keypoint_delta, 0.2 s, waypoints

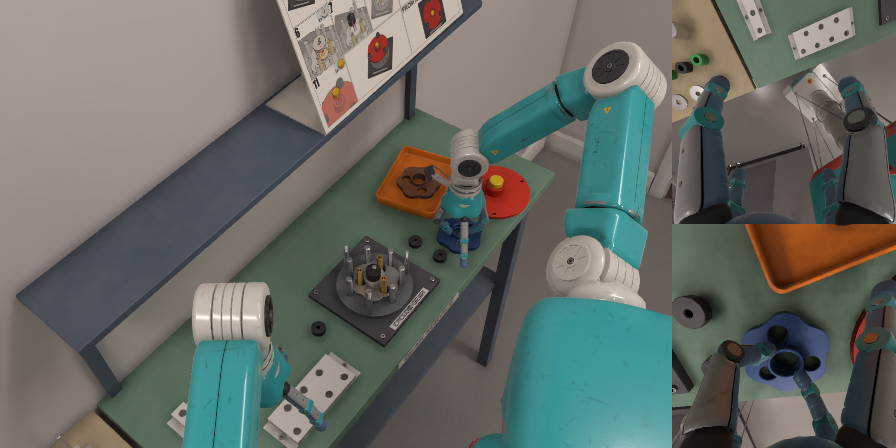R 195 1079 877, 0 100 0, 100 0 -3, 29, tips 0 -20 122, 94 0 111, 0 22 122, -94 0 111. L -131 778 358, 0 100 0, 27 0 96, 126, tips 0 73 123, 73 0 123, 0 -73 123, -73 0 123. Camera 1100, -4 77 64, 100 5 0

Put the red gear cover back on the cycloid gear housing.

R501501501515500498485500499t500524485i495500504m500466477r506500505 L499500501499500501502500500
